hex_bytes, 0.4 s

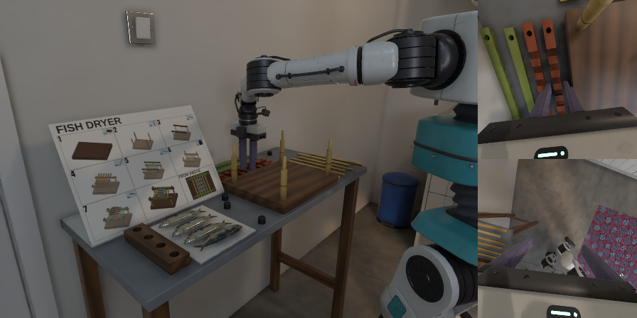R 746 149 1059, 0 100 0, 82 0 -57, 128. L 32 385 1081, 0 100 0, 73 0 -68, 32. Base. Camera 412, 0 31 95, 100 0 0

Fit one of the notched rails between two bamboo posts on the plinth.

8008008008008008000008078078878118157FEFF2800800800
